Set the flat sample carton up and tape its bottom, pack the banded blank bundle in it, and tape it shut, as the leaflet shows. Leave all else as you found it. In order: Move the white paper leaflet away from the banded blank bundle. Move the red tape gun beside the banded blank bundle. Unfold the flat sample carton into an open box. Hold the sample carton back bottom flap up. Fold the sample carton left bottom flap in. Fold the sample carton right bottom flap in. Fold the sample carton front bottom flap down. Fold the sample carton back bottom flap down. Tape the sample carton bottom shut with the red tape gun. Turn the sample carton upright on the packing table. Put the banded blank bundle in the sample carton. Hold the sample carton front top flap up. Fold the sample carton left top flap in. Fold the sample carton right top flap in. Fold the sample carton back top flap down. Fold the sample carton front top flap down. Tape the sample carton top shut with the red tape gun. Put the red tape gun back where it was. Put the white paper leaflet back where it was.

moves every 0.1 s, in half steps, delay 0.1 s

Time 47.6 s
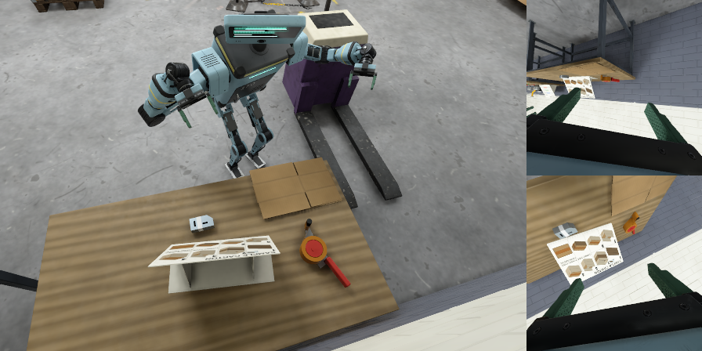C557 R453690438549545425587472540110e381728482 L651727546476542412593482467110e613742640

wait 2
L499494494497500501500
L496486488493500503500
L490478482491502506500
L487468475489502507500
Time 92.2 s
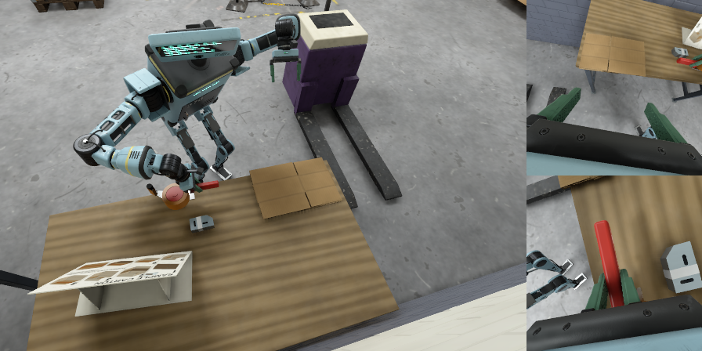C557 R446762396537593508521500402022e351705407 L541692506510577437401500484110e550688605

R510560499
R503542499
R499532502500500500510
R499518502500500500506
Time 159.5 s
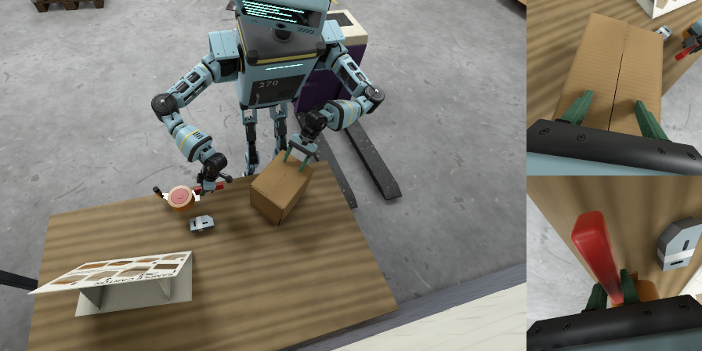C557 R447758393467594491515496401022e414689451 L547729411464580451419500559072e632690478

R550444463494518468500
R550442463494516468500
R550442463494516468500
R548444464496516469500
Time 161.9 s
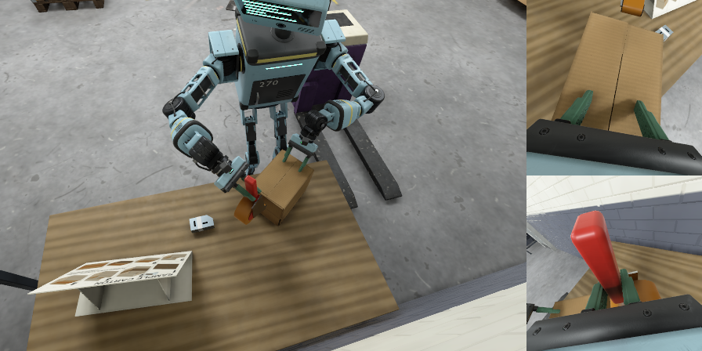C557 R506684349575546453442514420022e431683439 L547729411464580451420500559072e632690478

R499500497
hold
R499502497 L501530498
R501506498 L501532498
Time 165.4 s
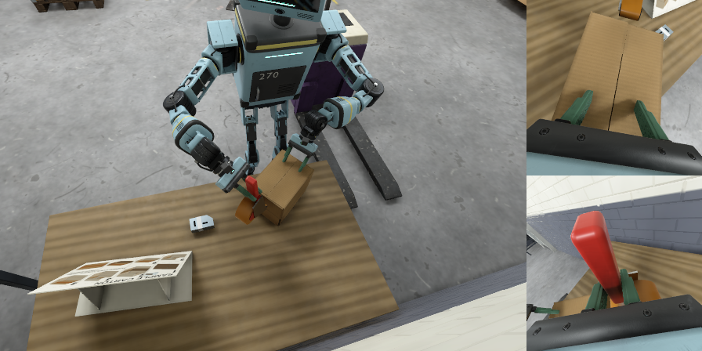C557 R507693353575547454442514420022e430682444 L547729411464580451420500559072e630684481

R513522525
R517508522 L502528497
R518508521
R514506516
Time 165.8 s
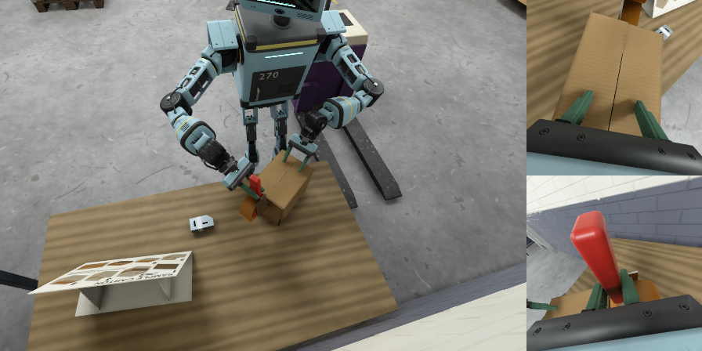C557 R510696358574546451440511420022e426683446 L547729411464580451420500559072e630684481

R509504508
hold
hold
R506484502
R504468500
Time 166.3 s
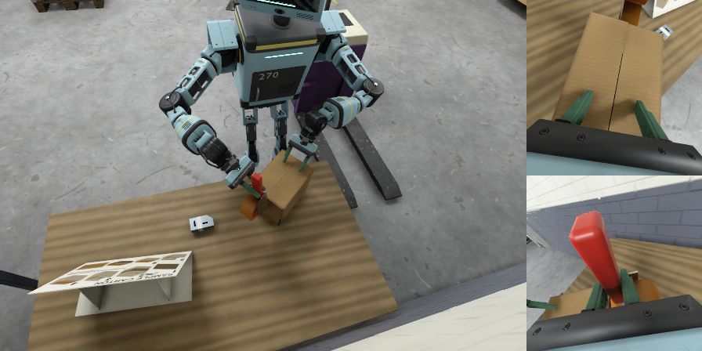C557 R510696358574547451441510420022e426683446 L547729411464580451420500559072e630684481

R504458498
R504462498506498494500e504480493
R504466498
R501472498
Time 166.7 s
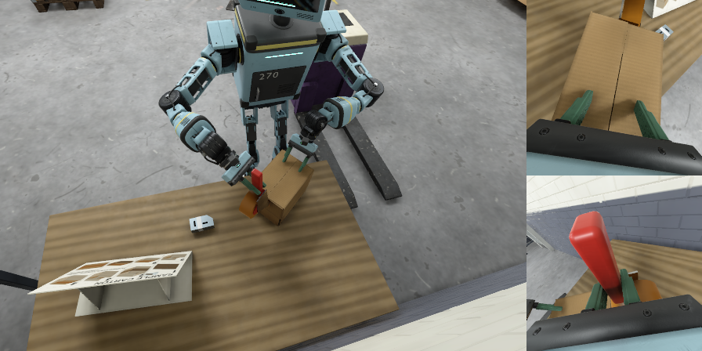C557 R510688358574546452441511420022e427679445 L547729411464580451420500559072e630684481

R505476503504500498500
R509478508501500498500
R511486509
R510496511501498498500
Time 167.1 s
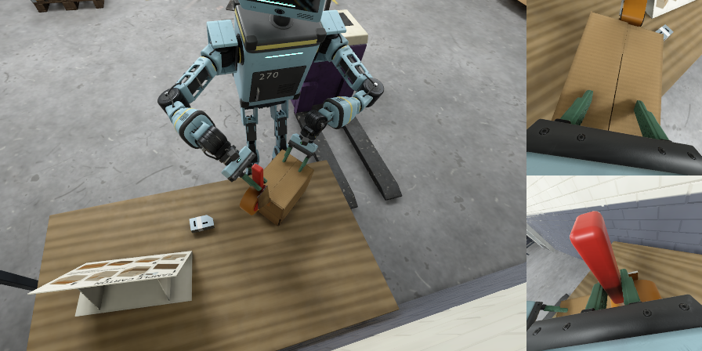C557 R511683359574546451441510420022e426677445 L547729411464580451420500559072e630684481

R511500512502498501500
R511504512
hold
R503506499
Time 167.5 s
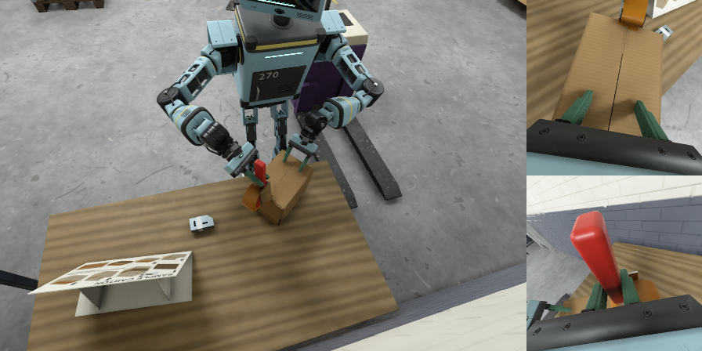C557 R513682362575546452441511420022e426677445 L547729411464580451420500559072e630684481

hold
hold
hold
R507504504496500502500
R515504517493500503500
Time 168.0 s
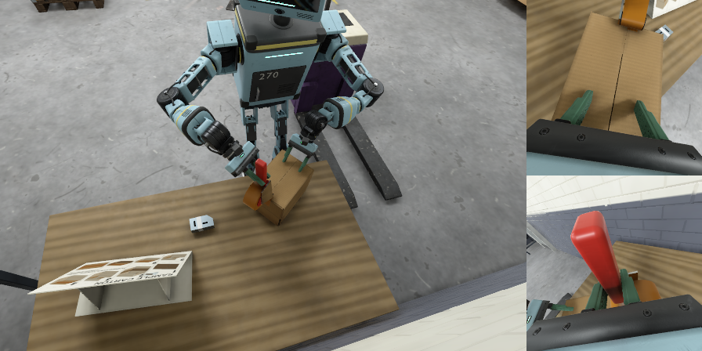C557 R513682362574546452441511420022e426677446 L547729411464580451420500559072e630684481

R525504532491500506500
R534504543489500510500
R539504551489500510500
R539506551487500509500
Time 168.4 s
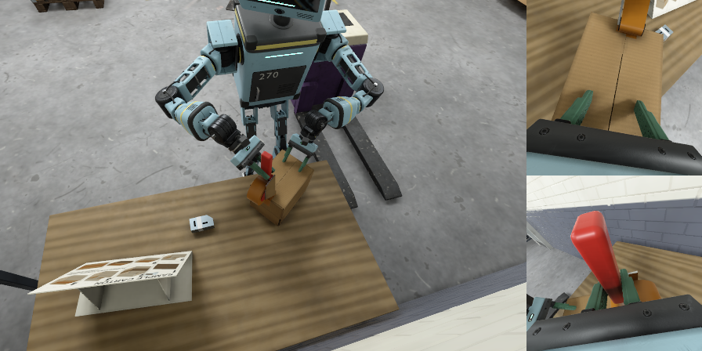C557 R519681371572547449441503419022e424676446 L547729411464580451420500559072e630684481

R537506550487500509500
R536506544490500508500
R523508527e504494498
R508508505499498502500
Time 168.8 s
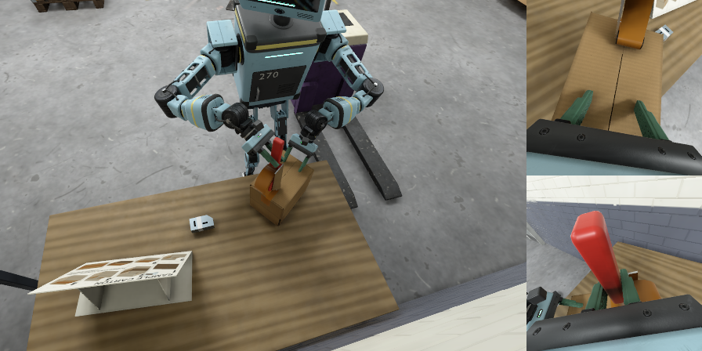C557 R527680381570546445441494420022e424675446 L547729411464580451420500559072e630684481

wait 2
R500508496
hold
L501524498
L502506497
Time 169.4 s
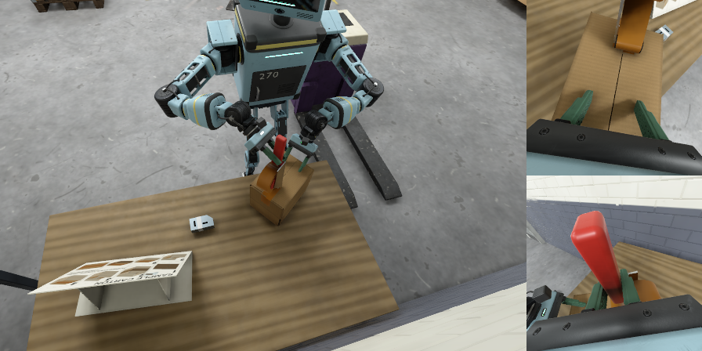C557 R528680382570546445441494419022e424675446 L547729411464580451420500559072e630684481

L502488497504502498497
L506478494503510499500
L510478495501522498495
L515492495501530498500
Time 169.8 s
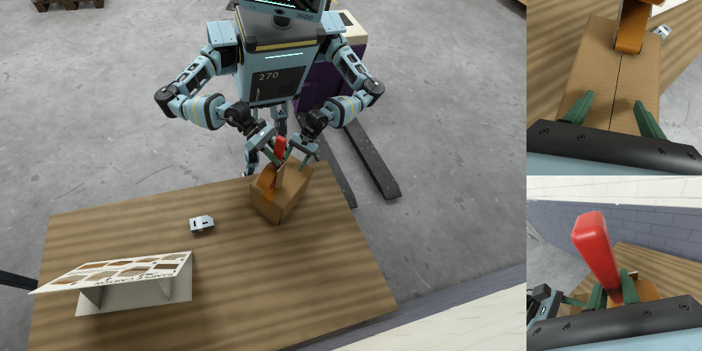C557 R527680381570546446441494419022e424675446 L548726411463581454423500564064e631681481

L515498495501534498496
L517502496501534498500
L518502495500534500495
L518502495500534500500
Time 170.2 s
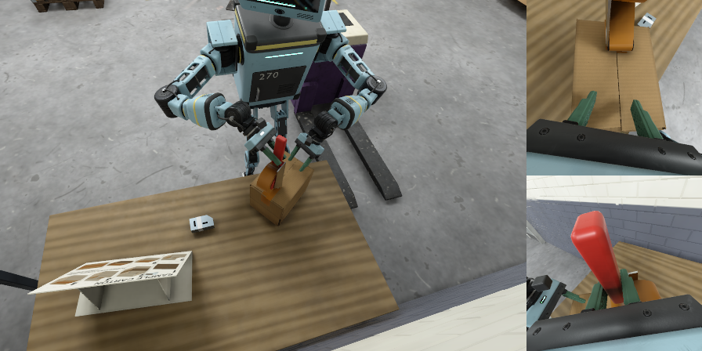C557 R528680381570546446441494419022e424675446 L551725410454582465441501581055e632681482

L518502495501536498495
L517502496501536498500
L518502495501536498496
L518502495501534498500e485498490
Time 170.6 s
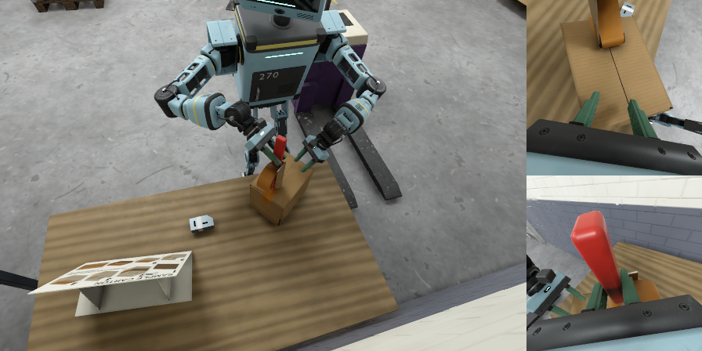C557 R528680381570546446441494419022e424675446 L555725409447582479464501593045e630682481

L517502496501534498495e481496488
L519502496501536498500e478498486
L519502496500536500495e474498486
L518504497500534500500
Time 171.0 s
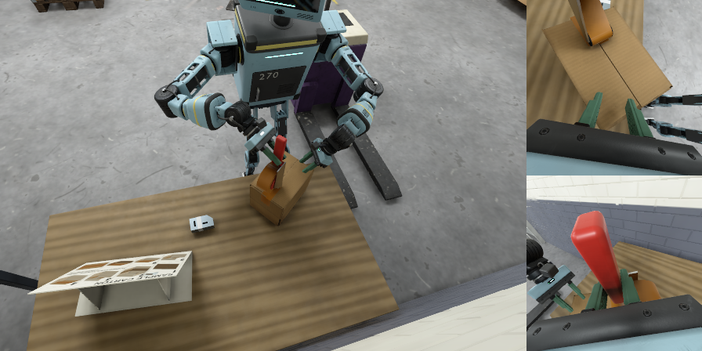C557 R528680381570546446441494419022e424675446 L559725408444583494490500599036e626682478

L514506497500530500500
L508520498501518498500
L506528499
L503532499
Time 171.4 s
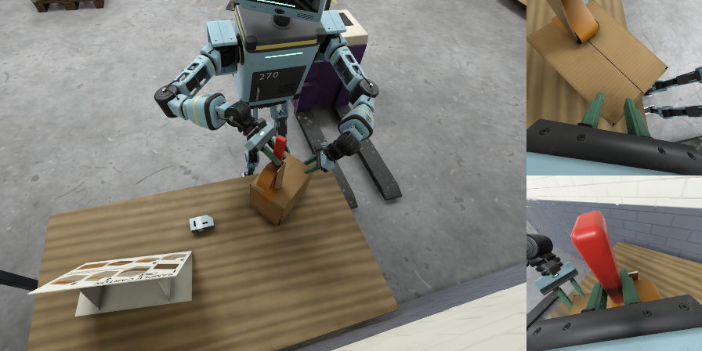C557 R527680381570546446441494419022e424675446 L562727408444583504508500600036e621682477

L501532498
L501526498
L501526498501500498500
hold
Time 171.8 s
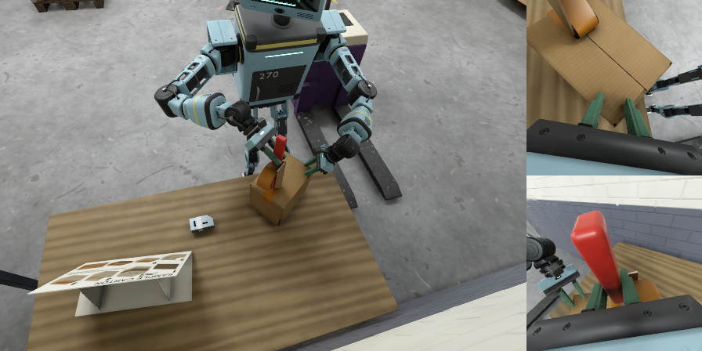C557 R528680382570546445441494419022e424675446 L562729408443582504508501600035e620683477

hold
R507508504497500505500
R515508517494500506500 L501524498
R526508533490500508500
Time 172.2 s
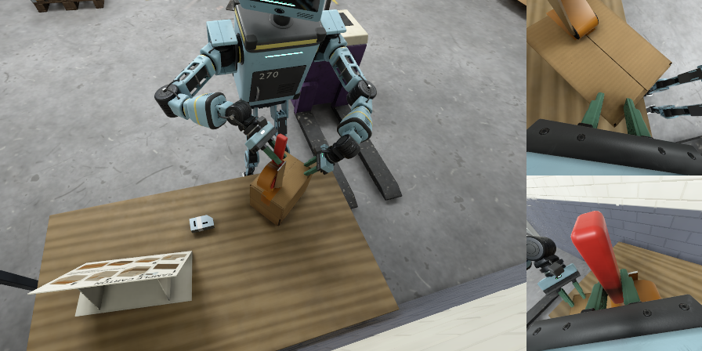C557 R529680384569546444441490420022e424675446 L562729408443582504508500600035e620684477

R534510543486500510500 L501522498
R541514552485500512500
R544516554485500512500
R544516554485500512500
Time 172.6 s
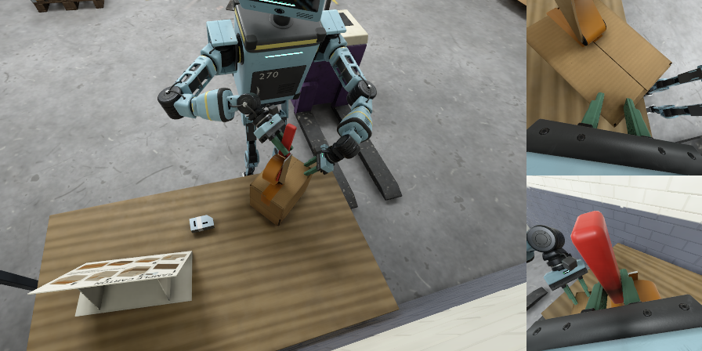C557 R537680395565544438443475422022e429676444 L562729408443582504508500600035e620684477

R545518557488500511500
R543518555488500511500
R545518557488500511500
R544520554489500510500e555504480
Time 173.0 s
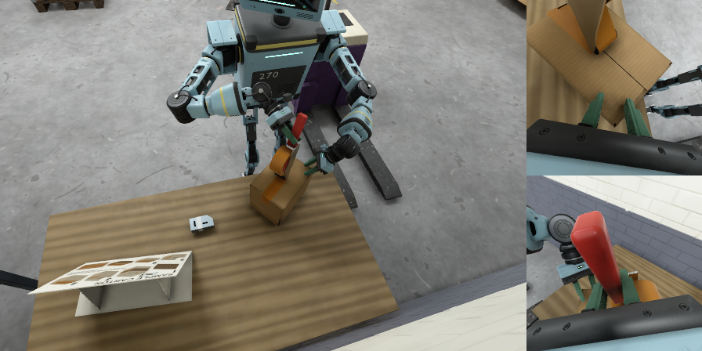C557 R546681407560542432446459427022e439677439 L562729408443582504508500600035e620684477

R544524554489500510500e558504482
R544526554489498510500e562508484
R543528555489498510500e568510486
R544530554489500510500e571510488
